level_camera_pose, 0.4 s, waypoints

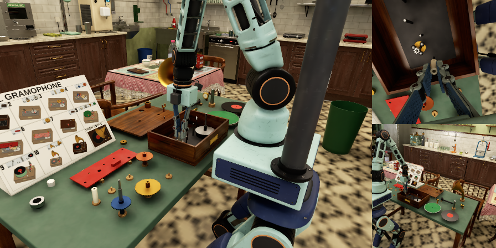R -8 430 845, -1 100 0, 85 1 -53, 14. Base. Camera 530, 1 42 91, 100 -3 0
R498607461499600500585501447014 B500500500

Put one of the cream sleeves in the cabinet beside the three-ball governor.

R498608461499600501585501447000
